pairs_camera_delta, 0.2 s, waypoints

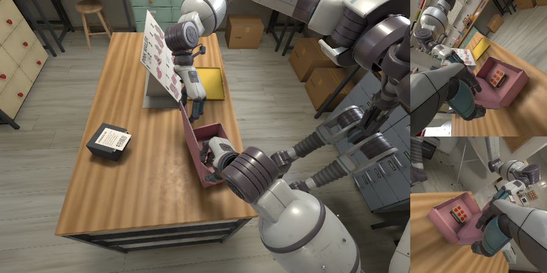R -67 -89 746, -32 67 67, 53 71 -46, 39, tips 20 28 153, 30 87 155, 6 87 154. L 11 97 625, -38 53 76, 9 84 -54, 39, tips 20 -28 153, 30 -87 155, 6 -88 154. Base. Camera 1574, 6 -56 -83

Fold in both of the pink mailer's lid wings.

R: position x=+8 y=+2 z=-3 rotation rx=+0.9 ry=+6.9 rz=+7.7 grip=-3 thumb thumb_x=+3 thumb_y=+3 thumb_z=-1 index index_x=+0 index_y=+0 index_z=+0 middle middle_x=+0 middle_y=+0 middle_z=+0 | L: position x=+3 y=-7 z=+3 rotation rx=-0.1 ry=-3.9 rz=-9.7 grip=-3 thumb thumb_x=+2 thumb_y=-3 thumb_z=+0 index index_x=+0 index_y=+0 index_z=+0 middle middle_x=-1 middle_y=+2 middle_z=+0 | base forward=+0 left=+0 turn_left=+0.0
